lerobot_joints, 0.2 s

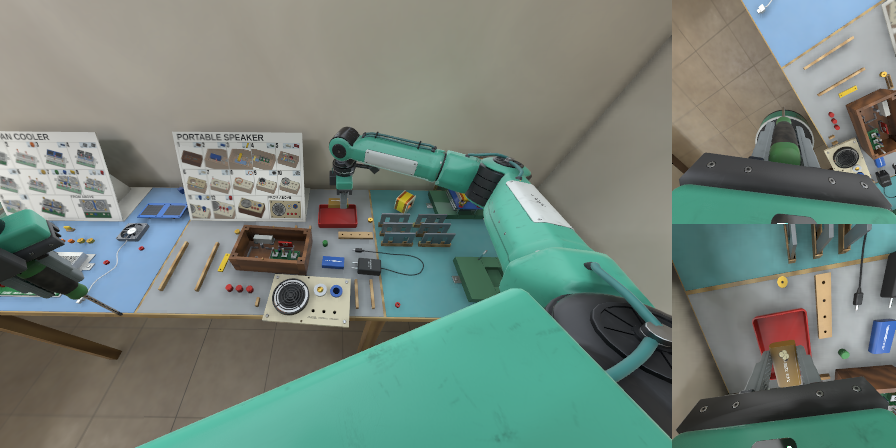R joints 73 41 -78 88 77 -91 -24, 649 -245 89, 0 0 -100, -94 34 0, 36. L joints 91 71 -74 126 98 -103 82, 446 344 272, 3 2 -100, 45 -89 -1, 29. Torso joints 628. Base. Head -20 49. Camera 129 -26 614, 62 -23 -75, -34 -94 0
{"right_j1.pos": 73.2, "right_j2.pos": 40.7, "right_j3.pos": -77.5, "right_j4.pos": 88.1, "right_j5.pos": 77.1, "right_j6.pos": -91.0, "right_j7.pos": -24.2, "right_grip.pos": 33, "left_j1.pos": 90.6, "left_j2.pos": 71.3, "left_j3.pos": -74.0, "left_j4.pos": 125.6, "left_j5.pos": 97.8, "left_j6.pos": -103.5, "left_j7.pos": 81.8, "left_grip.pos": 26, "t1.pos": 627.9, "forward.pos": 0.0, "left.pos": 0.0, "turn_left.pos": 0.0, "pan.pos": -20.1, "tilt.pos": 48.7}

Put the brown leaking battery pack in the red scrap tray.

{"right_j1.pos": 72.4, "right_j2.pos": 40.7, "right_j3.pos": -77.7, "right_j4.pos": 87.8, "right_j5.pos": 76.5, "right_j6.pos": -90.2, "right_j7.pos": -24.4, "right_grip.pos": 22, "left_j1.pos": 90.7, "left_j2.pos": 71.3, "left_j3.pos": -74.0, "left_j4.pos": 125.6, "left_j5.pos": 97.8, "left_j6.pos": -103.5, "left_j7.pos": 81.8, "left_grip.pos": 0, "t1.pos": 627.9, "forward.pos": 0.1, "left.pos": 0.0, "turn_left.pos": 0.0, "pan.pos": -20.2, "tilt.pos": 48.7}
